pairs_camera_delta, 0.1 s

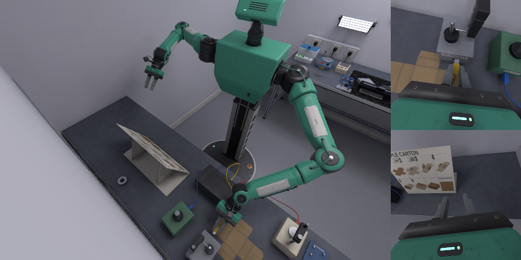R -287 -265 1152, -38 91 14, -84 -41 35, 36. L 105 458 867, -45 86 25, -74 -51 43, 15. Base. Camera 1879, 1 -66 -75

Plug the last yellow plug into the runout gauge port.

R: position x=+0 y=+0 z=+0 | L: position x=+0 y=+13 z=+10 rotation rx=+0.0 ry=+0.1 rz=-0.7 grip=-15
